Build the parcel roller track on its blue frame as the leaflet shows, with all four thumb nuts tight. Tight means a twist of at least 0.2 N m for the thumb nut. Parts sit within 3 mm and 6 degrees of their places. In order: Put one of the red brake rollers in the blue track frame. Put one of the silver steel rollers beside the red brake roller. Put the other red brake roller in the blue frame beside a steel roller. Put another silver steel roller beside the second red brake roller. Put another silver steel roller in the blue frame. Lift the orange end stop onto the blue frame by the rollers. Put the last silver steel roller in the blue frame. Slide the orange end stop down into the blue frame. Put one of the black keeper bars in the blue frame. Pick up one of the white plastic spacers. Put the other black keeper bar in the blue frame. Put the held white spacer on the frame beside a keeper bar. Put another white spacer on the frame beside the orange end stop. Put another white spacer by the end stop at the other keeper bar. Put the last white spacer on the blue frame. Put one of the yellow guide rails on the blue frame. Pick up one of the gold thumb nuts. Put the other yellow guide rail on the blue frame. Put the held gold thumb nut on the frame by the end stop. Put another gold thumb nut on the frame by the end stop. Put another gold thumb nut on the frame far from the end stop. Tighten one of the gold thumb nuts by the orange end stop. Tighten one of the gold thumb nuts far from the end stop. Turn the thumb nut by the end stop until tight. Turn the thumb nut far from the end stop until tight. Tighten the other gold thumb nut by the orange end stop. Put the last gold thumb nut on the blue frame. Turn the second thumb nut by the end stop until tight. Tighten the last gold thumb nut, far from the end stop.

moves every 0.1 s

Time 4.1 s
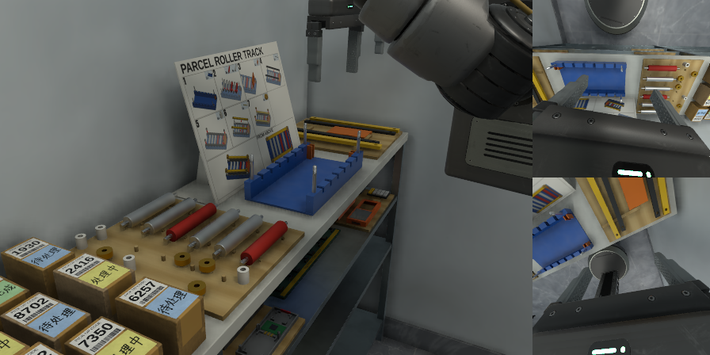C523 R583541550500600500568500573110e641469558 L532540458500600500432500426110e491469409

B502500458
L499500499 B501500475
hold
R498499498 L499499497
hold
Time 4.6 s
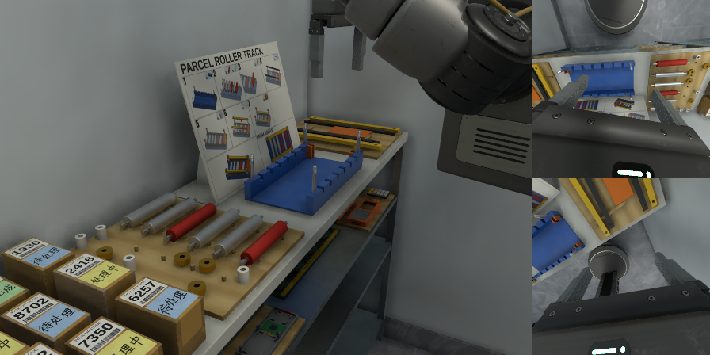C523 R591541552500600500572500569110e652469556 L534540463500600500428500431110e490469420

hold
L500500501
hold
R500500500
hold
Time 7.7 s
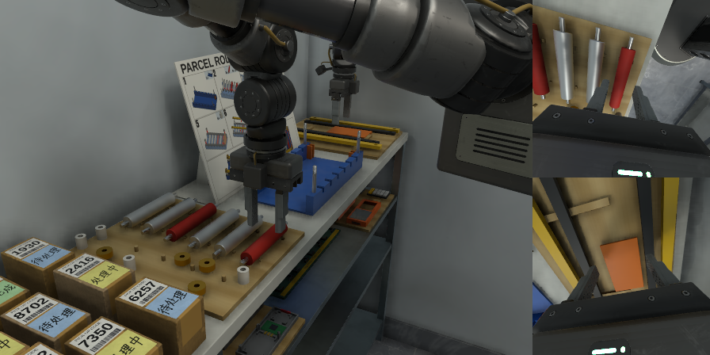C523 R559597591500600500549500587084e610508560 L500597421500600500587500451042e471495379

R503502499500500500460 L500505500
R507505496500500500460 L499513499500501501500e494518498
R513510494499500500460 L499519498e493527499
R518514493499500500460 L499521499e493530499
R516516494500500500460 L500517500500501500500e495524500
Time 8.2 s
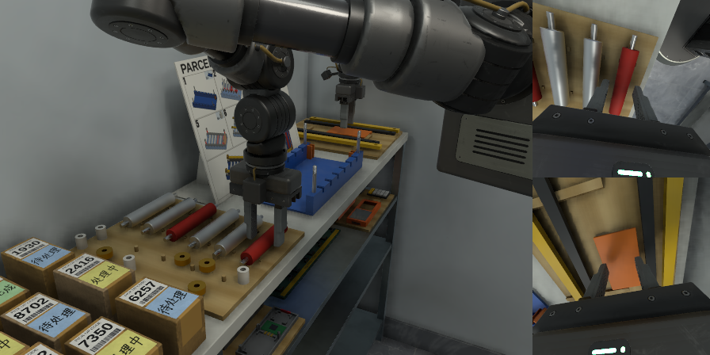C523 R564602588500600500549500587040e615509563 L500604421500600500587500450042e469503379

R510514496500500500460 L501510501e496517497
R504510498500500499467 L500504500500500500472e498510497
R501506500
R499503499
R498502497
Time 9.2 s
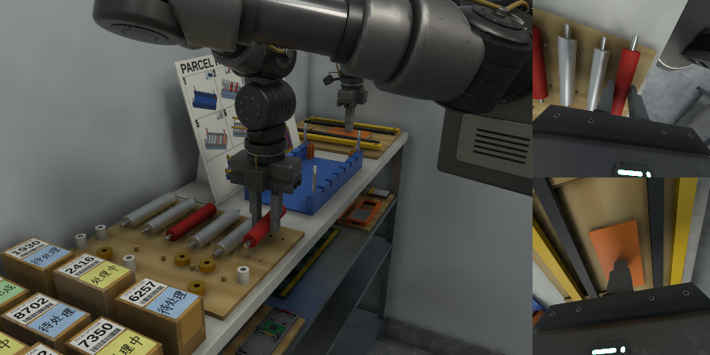C523 R564603585500600500549500587000e617511564 L500599427500600500592500461024e469503381

R489483510499500500540 L511491560500471500500e506482567
R485484512499500500540 L512498568500469500500e510488573
R486487511500500500540 L511501569500470500500e514495571
R491491507501500500540 L513499570500471500500e517498567
R496495503501500500540 L516496571501471500500e522497563
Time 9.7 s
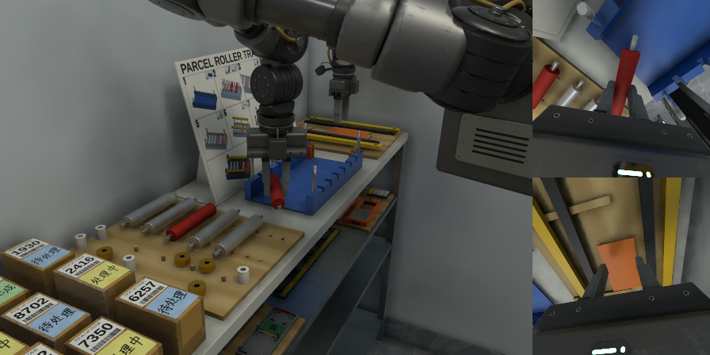C523 R558597590500600500549500587056e610509560 L506598460500600499600500510024e474498415

R500499501500500500535 L522493571501471500500
R501500500 L528493569501471500500
L534492567501472500500
L538493563500476500500
L539493561500476500500
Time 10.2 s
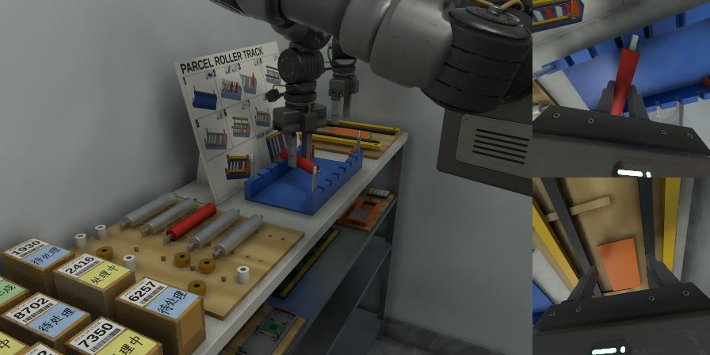C523 R558597590500600500549500587084e609509560 L521594492501600499585500552024e488498443

L538495562501472501500
L536498560501469501500e547508547
L536498557501469500500e549509543
L530500546501475500500
L519505530501484500500
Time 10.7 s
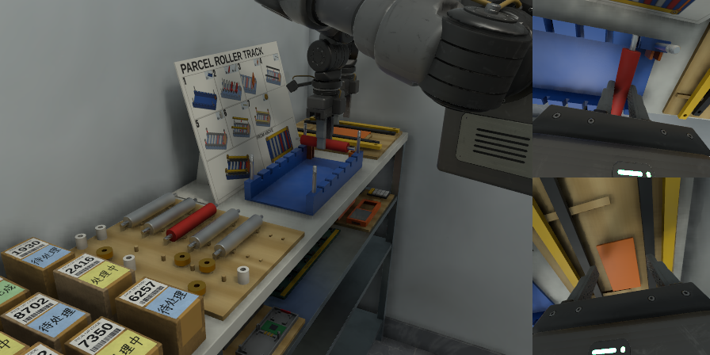C523 R559597590500600500549500587084e609509560 L538594518500600499553500585024e511503465

L508507515501492500500
L502505505
hold
hold
hold
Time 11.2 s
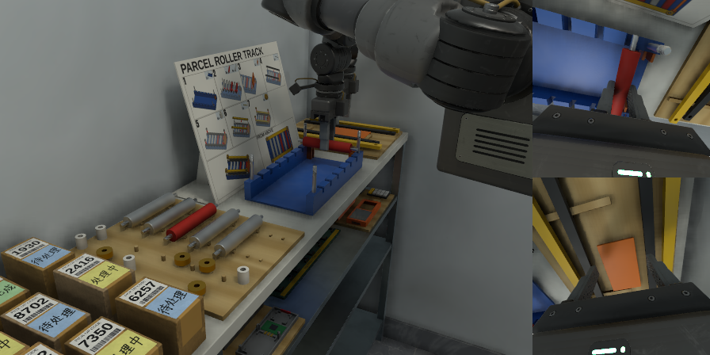C523 R558597590500600500549500587084e609509560 L539596521501600500549499587024e514505468

L499506498
L498512496500500501500
L499516496
L500513498
L500509499
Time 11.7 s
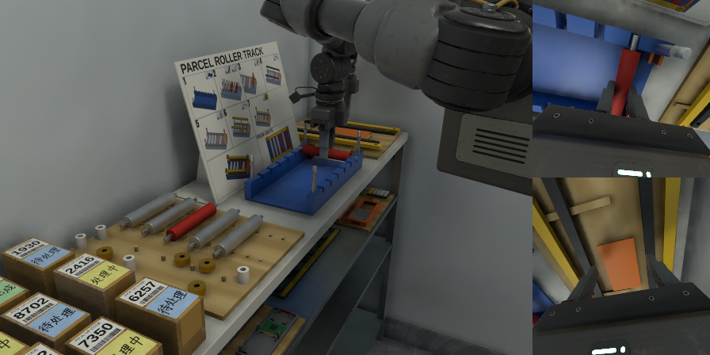C523 R558597590500600500549500587084e609509560 L538601520500600500549500587024e513509469

L500505499500500500515
L500502499500500500508
hold
hold
L500498500
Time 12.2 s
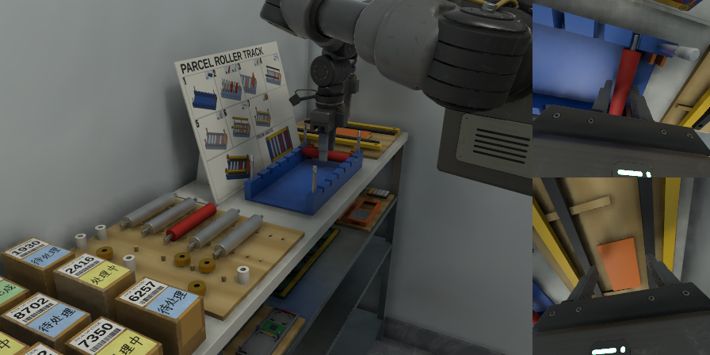C523 R558597590500600500549500587084e609509560 L538602520500600500549500587032e513510469

R500500500 L500490500
L499481497500500500510
L490477483
L480481467
L472487456500498500500
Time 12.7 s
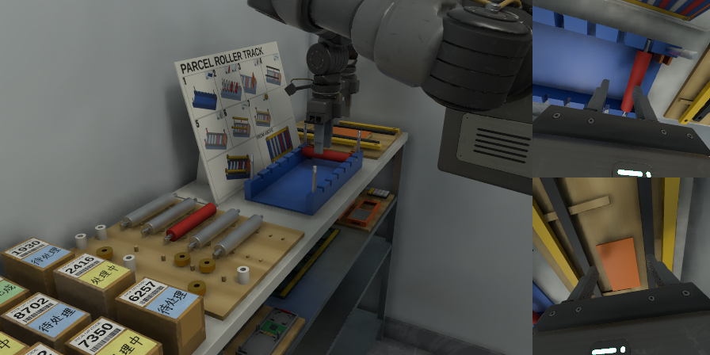C523 R559597590500600500549500587084e609509560 L534594512499600500549500587042e507504464

L471493452500493500500e460489464
L473497454500481500500e466485464
L475499455499469499500e469488464
L476499452499462499500
L474499449499461499500
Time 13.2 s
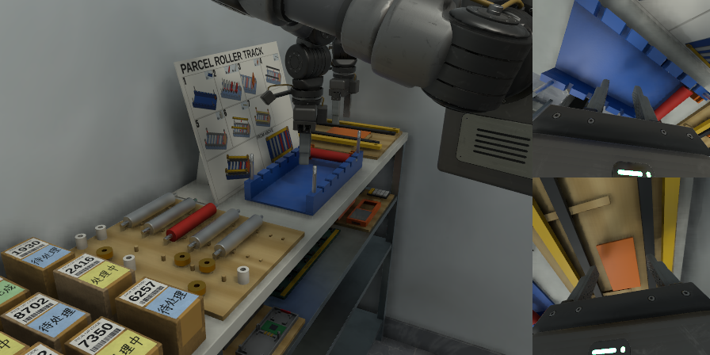C523 R559597590500600500549500587084e609509560 L521593489500600500510500600042e490499446

L470500445500460500500
L467500443500460500500
L467500442500460500500e473493443
L469500442499461500500e479489443
L471501442499460500500e481493440
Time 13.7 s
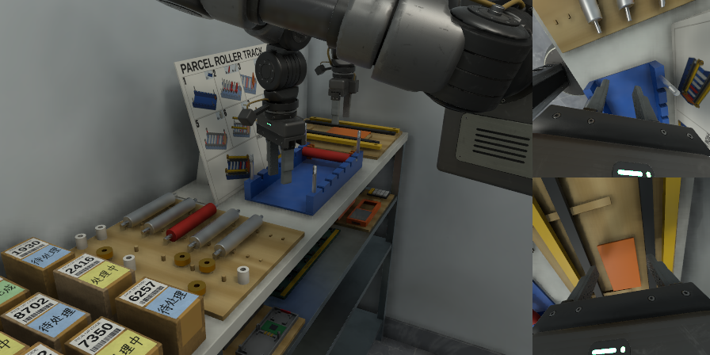C523 R558597590500600500549500587084e609509560 L506593462500600501446499584042e475498419

L473502444499460499500e483503439
L473502449500464499500e487505440
L475503454500471500500
L475505455499482500500
L476506455
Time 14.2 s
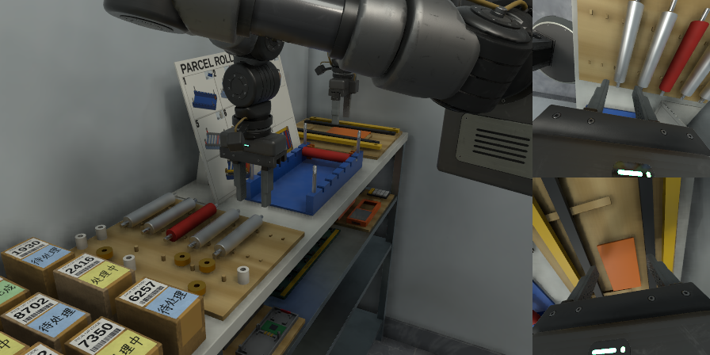C523 R558597590500600500549500587084e609509559 L493594438500600501413500549042e469501390

L481507462
L487506472
L494504486
L498502495
L500500500
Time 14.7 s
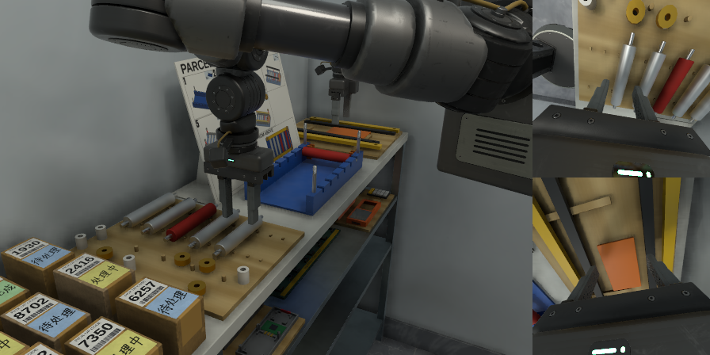C523 R558597590500600500549500587084e609509560 L489597428500600500413500550042e469505376

hold
hold
L499508498
L499517497500499501500
L499523497
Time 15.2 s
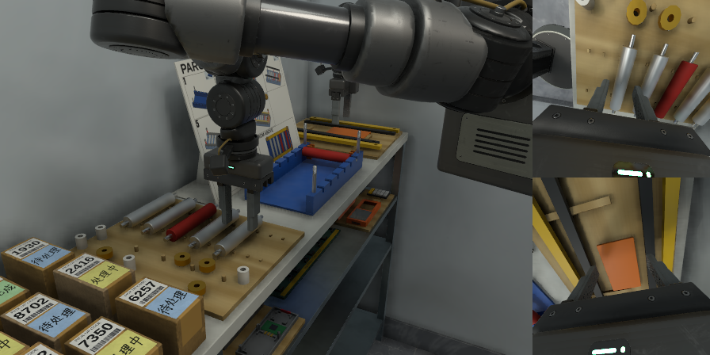C523 R558597590500600500549500587084e609509560 L488601427500600500413500549042e468507376

L500522498
L500515499e499507503
L501507499500500500472e499501500
L501502500
hold
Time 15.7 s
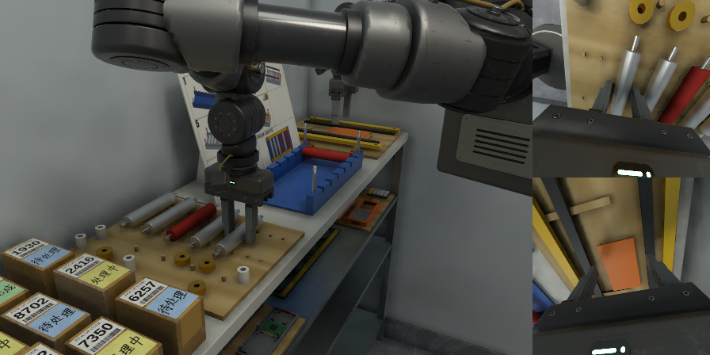C523 R558597590500600500549500587084e609509559 L489606427500600500413500549026e468510377

hold
hold
hold
L500498500
L500490499
L502481502500502500500
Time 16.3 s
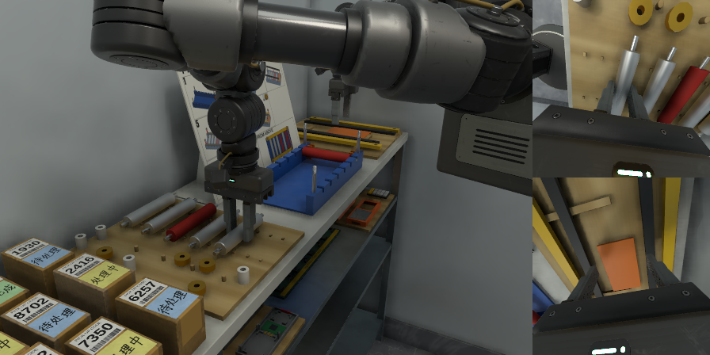C523 R558597590501600500549500587084e609509559 L489604427500600500413500549024e468510377

L511480520501512500500
L522486540500523500500
L530491556500533500500e504485573
L533493561500536500500
L533495561500534500500
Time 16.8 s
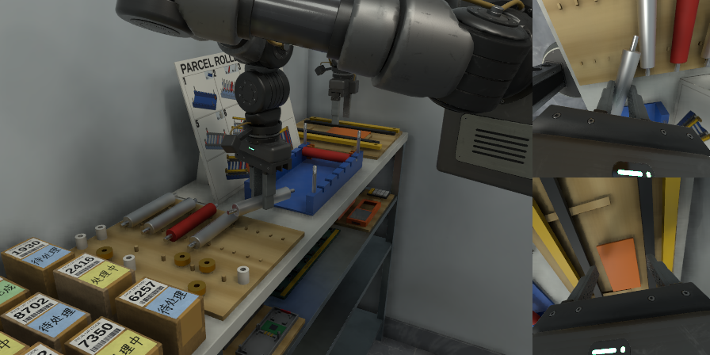C523 R558597590500600500549500587084e609509560 L500598449500600500443500582024e469503400

L532497559500531500500
L532497562501530499500e522496567
L532497564501530499500e528494565
L532495564501529500500
L533494562500528500500
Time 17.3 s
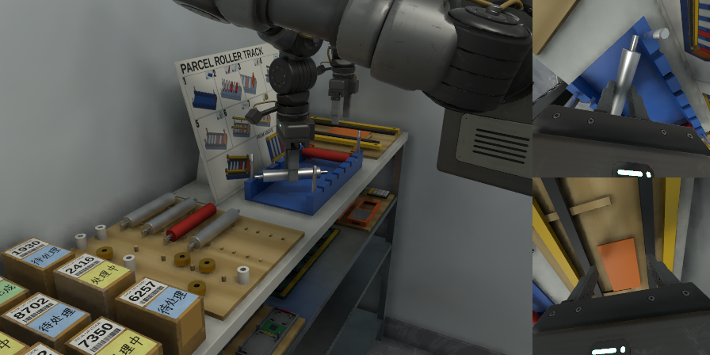C523 R558597590500600500549500587084e609509559 L515597479500600500489500599024e481501433

L535494560500531500500
L536496560501535500500
L533497558501536500500e545497548
L528497554501532500500e544496541
L519500539501522500500
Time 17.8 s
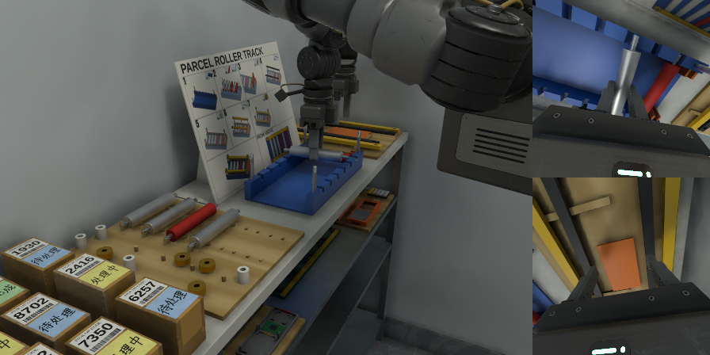C523 R558597590500600500549500587084e609509560 L531595506500600499542501591024e501499457

L511503521501513500500
L504504507
hold
hold
L499499500
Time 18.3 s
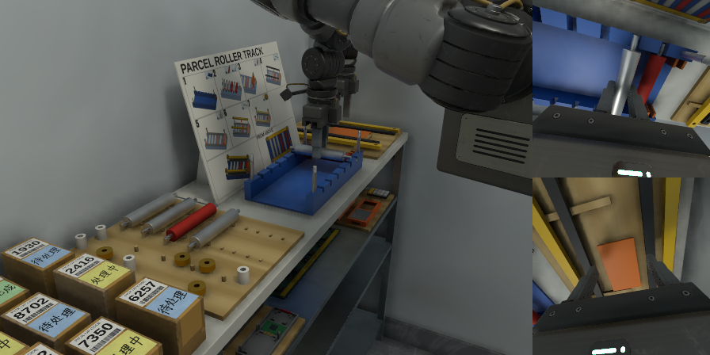C523 R558597590500600500549500587084e609509560 L533597510500600500549500587024e506500461

hold
L499502501
L500506502
L501510502
L501510501
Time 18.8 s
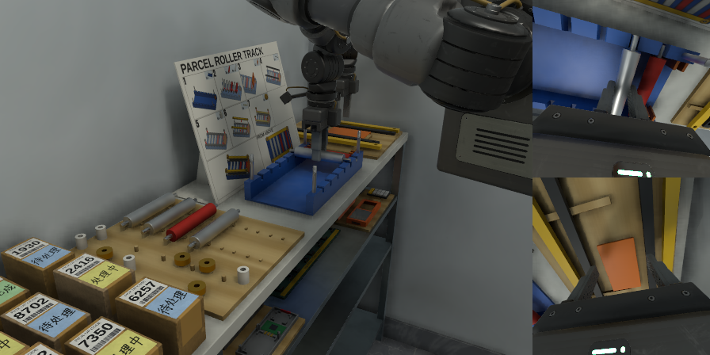C523 R558597590500600500549500587084e609509560 L533599511500600500549500587024e506502462

L501508499
L500505499
L500503499500500500514
L500501499500500500508
hold
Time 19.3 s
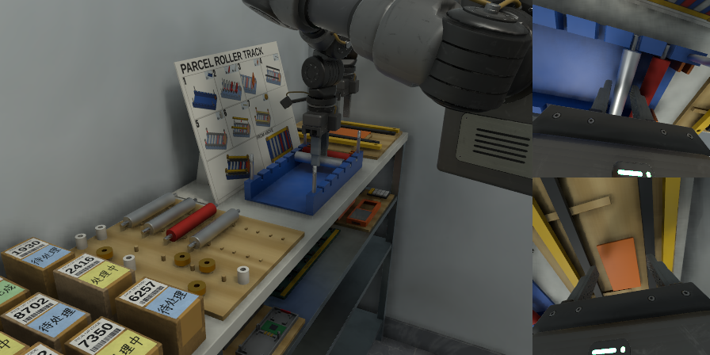C523 R558597590500600500549500587084e609509560 L533601510500600500549500587032e506504462

hold
L500494500
L501486500
L497477493500504500510
L490472481500512500500
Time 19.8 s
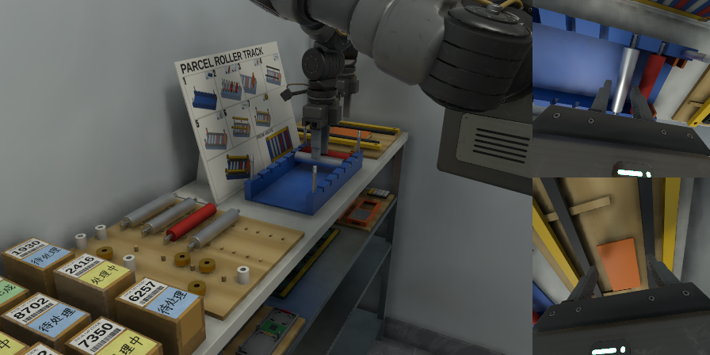C523 R558597590500600500549500587084e609509560 L532595509500600500552500586041e505500461

L478474468500521500500
L468481458500527500500e471474462
L461488451499530500500
L459491448499530500500
L460494448499529500500
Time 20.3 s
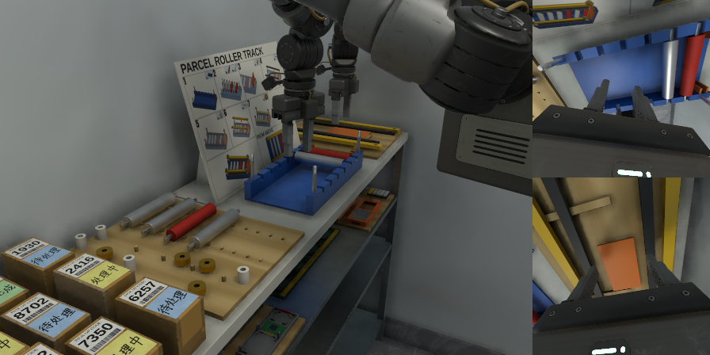C523 R558597590500600500549500587084e609509559 L516588487500600500584500554042e491489443

L460498447500529500500
L458501448500528500500e473494447
L454501452500528500500e476496446
L452503454499527500500e474508444
L453507456499523500500e476516445
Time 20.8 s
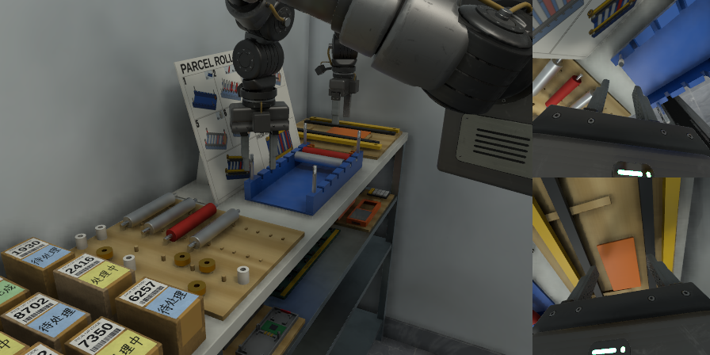C523 R558597590500600500549500587084e609509560 L495588464500600500599500510042e478488416

L452512456499524500500e478522445
L451513458500528500500e483522447
L451513459500531500500e487521451
L455514462500531500500e490522456
L463512469500525501500e494518467
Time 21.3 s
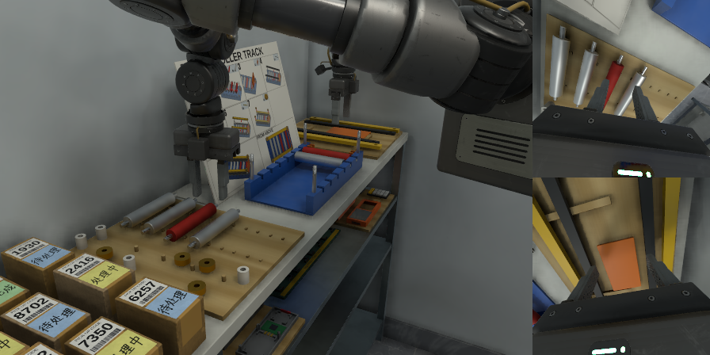C523 R558597590500600500549500587084e609509560 L472595444501600500594499465042e470498391

L474509479500518501500e497512479
L485506488500510501500
L494503495
L498500499500501500500
L500499500
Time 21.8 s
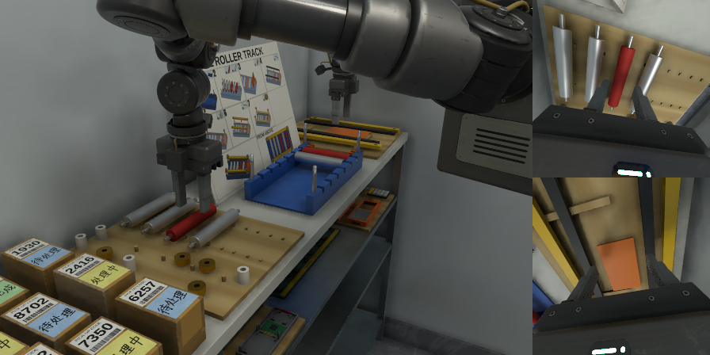C523 R558597590500600500549500587084e609509560 L467597440500600500588500453042e469502384

hold
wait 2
L500509501500502501500
L499519502500503501500
L498525502e496519505
L498522501e496522502
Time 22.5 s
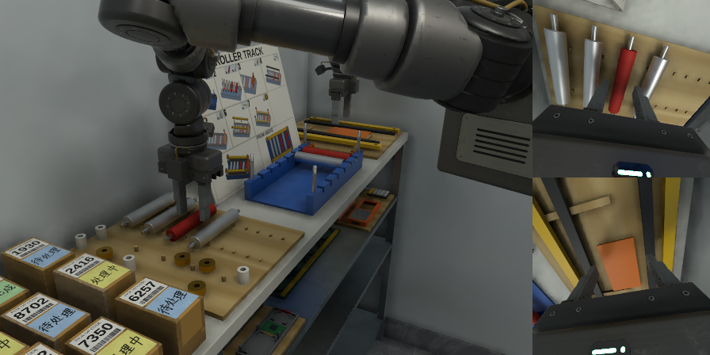C523 R558597590500600500549500587084e609509560 L466602440499600500587500451042e468505386

L498515500
L499507499500500500472
hold
L501500500
hold
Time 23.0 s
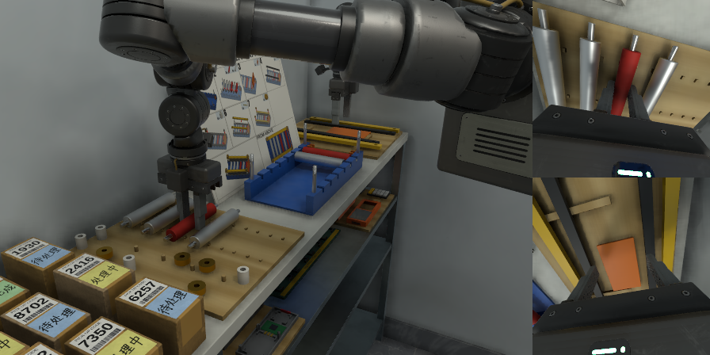C523 R558597590500600500549500587084e609509560 L466606440500600500587500451024e467509386

hold
hold
L500499500
L500491500
L501481501500499500500
L507470508500494500500
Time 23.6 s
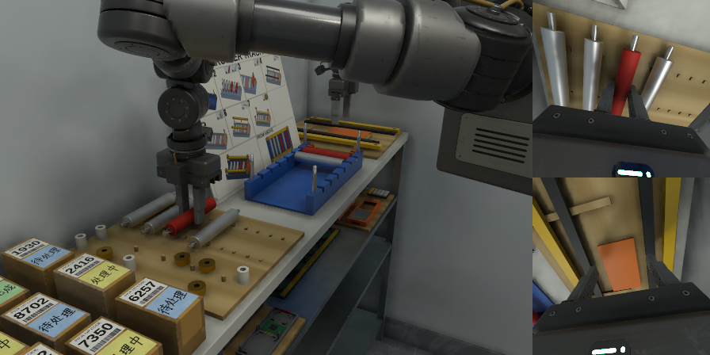C523 R558597590501600500549500587084e609509560 L466602440500600500588500452024e467508385

L516464516500486500500
L527462527500477500500
L535463534500471500500e508471531
L540467538499469500500e511469540
L541470539499468500500e514471544
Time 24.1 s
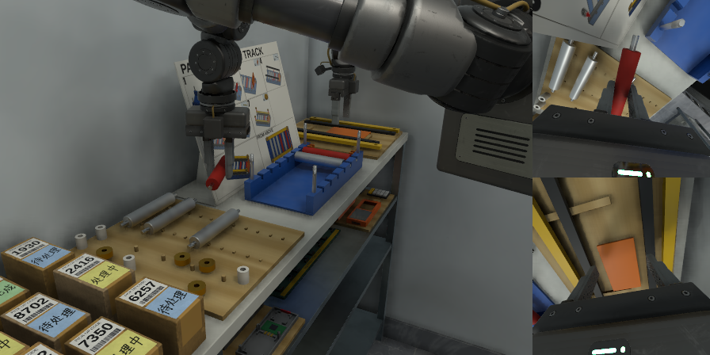C523 R558597590501600500549500587084e609509559 L480585455499600499600501492024e471496396

L543476541500468499500e514480545
L544483542501470499500e516485547
L547492544501470499500e521485552
L549500546500470500500e524490556
L548506546500470500500e525500557
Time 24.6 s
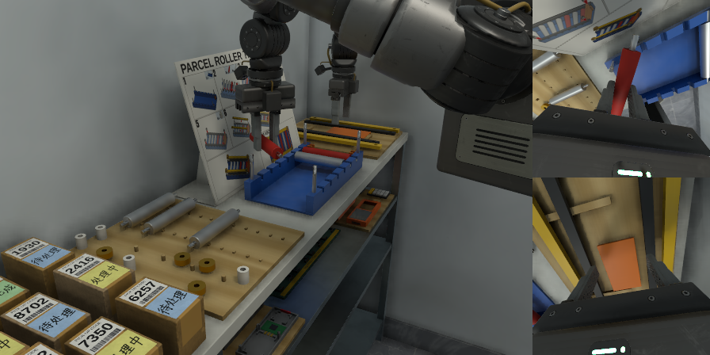C523 R558597590500600500549500587084e609509560 L503580476500600499591500541024e479488421

L547510545500470500500e524509555
L546513545501470500500e526514554
L544516544501470500500e528517551
L540521540501471500500e527522546
L533524533500474500500e525523539
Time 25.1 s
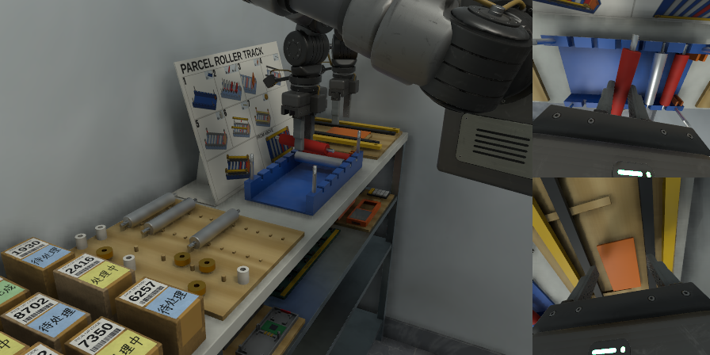C523 R558597590500600500549500587084e609509560 L523588497500600500560500580024e492495447

L523524521500481500500
L512520510501490500500
L504512502501496500500
hold
hold
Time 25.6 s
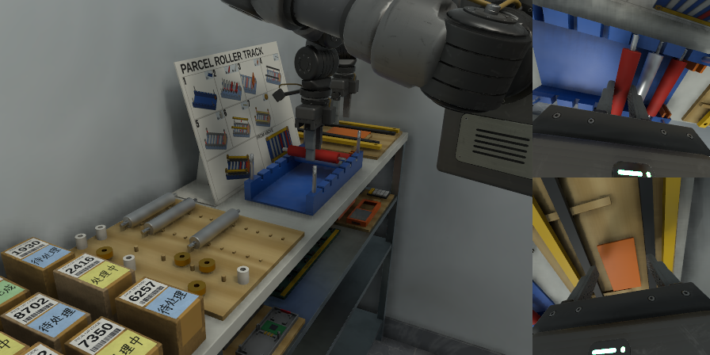C523 R558597590500600500549500587084e609509560 L528595501500600500549500587024e497502454

hold
L499506501
L498513501500501499500
L498517500
L499515500
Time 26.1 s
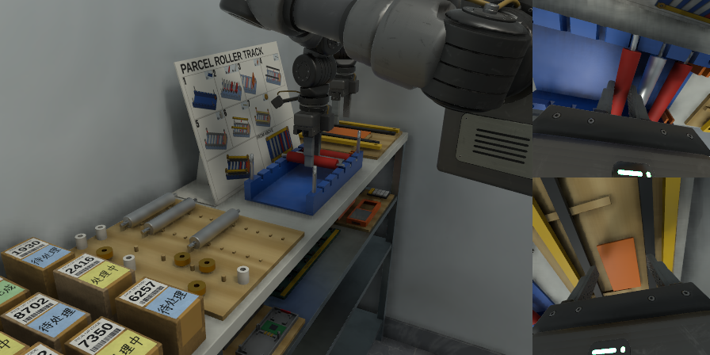C523 R558597590500600500549500587084e609509560 L528600501501600500550500587024e496505455

L500510500
L501506500500500501514
L501502500500500501508
hold
hold
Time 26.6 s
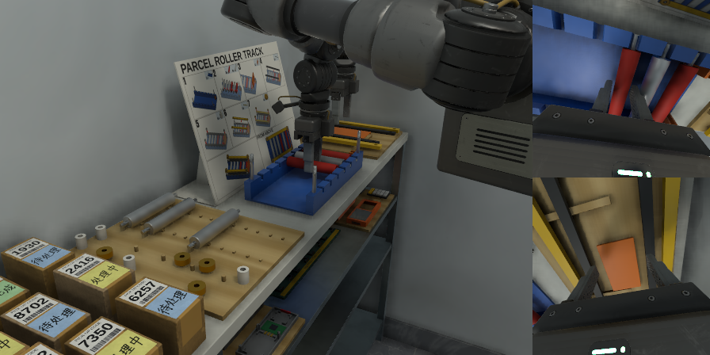C523 R558597590500600500549500587084e609509560 L528602501501600500549500587032e497507455

L500498500
L499491499
L498482498500502500510
L493472492500512500500
L488468484500522500500
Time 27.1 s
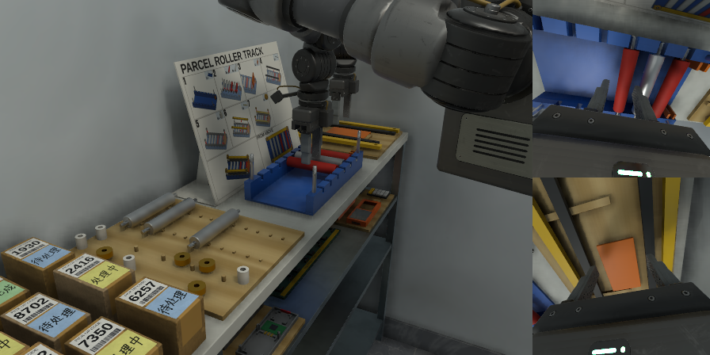C523 R558597590500600500549500587084e609509560 L526594500500600500557500582042e496503454

L478475471500524500500
L471486460500521500500e474482461
L468494456500525499500e473486458
L470496459500532499500
L469498458499537500500
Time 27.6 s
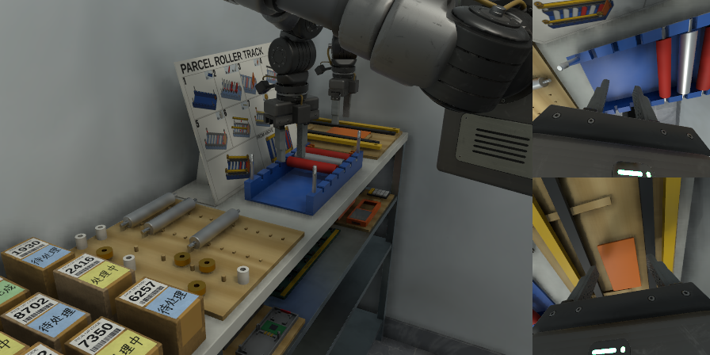C523 R558597590500600500549500587084e609509559 L513589481501600500588499548042e485494436

L467499454499538500500
L463499450500538500500
L461500446500538500500
L461502446500538500500e482499440
L462504449500538500500
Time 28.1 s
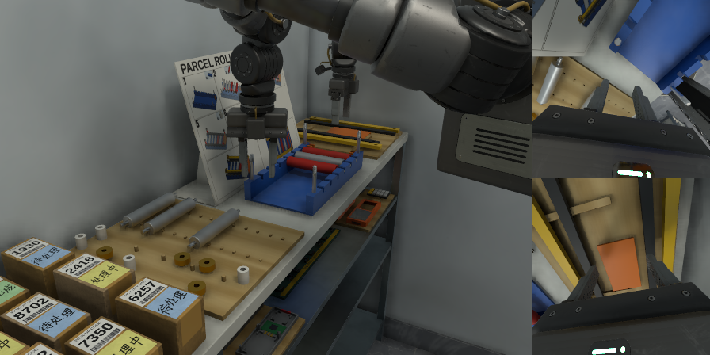C523 R558597590500600500549500587084e609509560 L495589457501600500599499486042e474492409

L465505455500537500500
L468507458500533501500
L470512460500521501500
L472517461500509500500
L477517469e495523465
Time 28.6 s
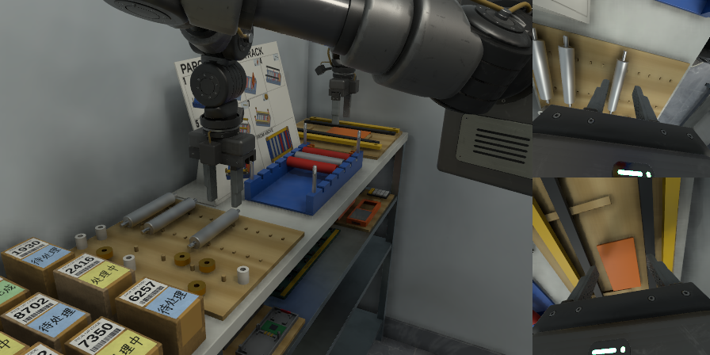C523 R558597590500600500549500587084e609509560 L480595437500600500587500451042e470498385

L484514480
L492508491
L498503497499500501500
hold
hold
